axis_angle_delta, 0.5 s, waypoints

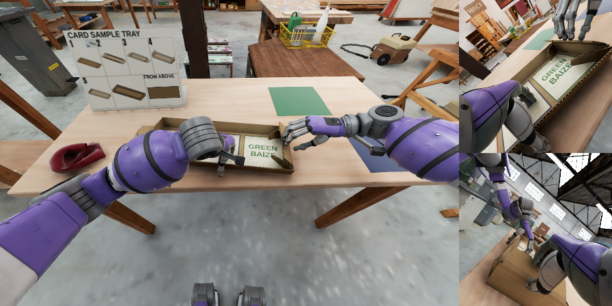R 502 -183 910, 4 57 -82, 7 82 57, 31, tips 15 23 124, 21 68 125, 4 70 125, -13 71 122. L 462 27 859, -4 1 -100, -96 27 4, 80, tips 15 1 124, 21 -94 125, 4 -94 125, -13 -95 122. Base. Camera 170 3 1275, 62 3 -78, 4 -100 0

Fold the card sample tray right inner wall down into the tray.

right position: 0.2 0.4 -0.9; rotation: -0.58 0.81 0.11 0.1; gripper: 3.5; thumb: 0.0 0.0 0.0; index: 0.0 0.5 0.1; middle: 0.1 0.1 0.1; ring: 0.0 0.1 0.0
left position: -0.2 0.0 -0.8; rotation: 0.14 0.99 -0.09 1.7; gripper: 8.2; thumb: 0.0 0.0 0.0; index: 0.0 -0.1 0.0; middle: 0.0 -0.4 0.1; ring: 0.0 0.0 0.0
base: 0.0 0.0 0.0
